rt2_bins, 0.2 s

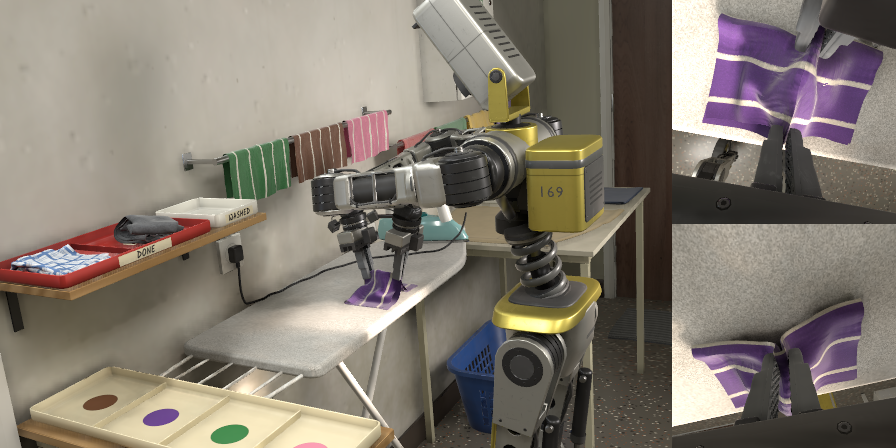R 461 -76 930, -21 1 -98, -3 -100 0, 11. L 369 -67 939, 24 0 -97, 0 -100 0, 5. Base. Camera -519 1482 1513, 55 -80 -24, -84 -54 -10

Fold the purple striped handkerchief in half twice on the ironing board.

0 124 127 144 129 127 111 241 125 131 140 128 128 111 239 128 128 128
